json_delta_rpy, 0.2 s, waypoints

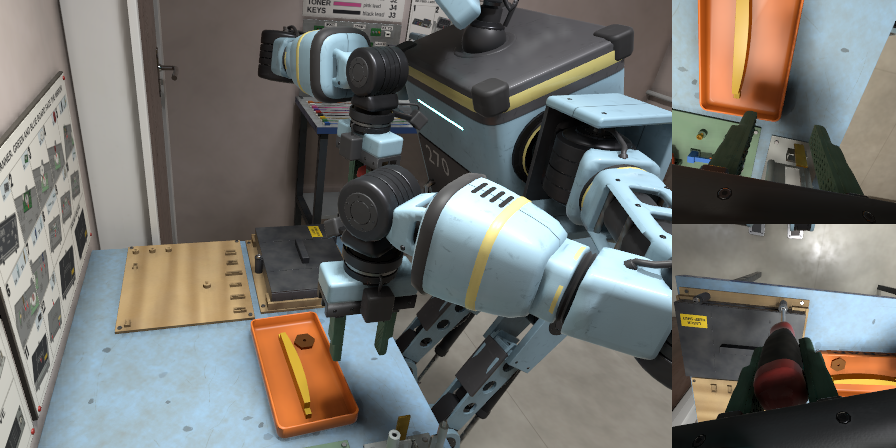R 310 62 1041, 0 0 -100, -30 95 0, 29. L 393 317 958, 0 0 -100, -100 2 0, 51. Base. Camera 599 758 1399, -30 -82 -48, -95 29 9

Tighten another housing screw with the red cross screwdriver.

{"right": {"position": {"x": 0.8, "y": -2.8, "z": -4.0}, "rotation": {"roll": 0.0, "pitch": 0.0, "yaw": -30.4}, "grip": 0.00}, "left": {"position": {"x": 0.4, "y": 0.2, "z": 0.2}}}
